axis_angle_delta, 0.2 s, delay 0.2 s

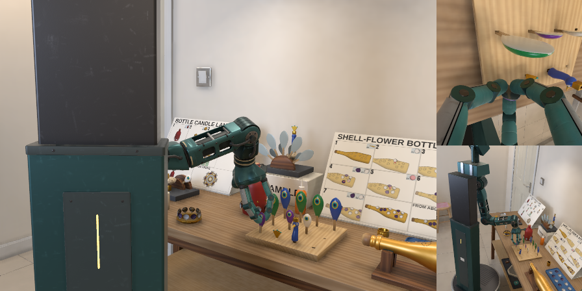R 181 -357 64, -26 -31 -91, -89 -28 35, 8, tips 0 -12 153, 9 5 153, -14 8 153. Base. Camera -835 -166 424, 99 -7 -16, -6 -100 2

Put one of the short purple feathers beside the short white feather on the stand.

position: 0.0 0.0 0.3; gripper: 0.0; thumb: 0.0 1.8 -0.9; index: -1.9 -1.0 -1.4; middle: 2.2 -1.2 -1.3
base: 0.0 0.0 0.0
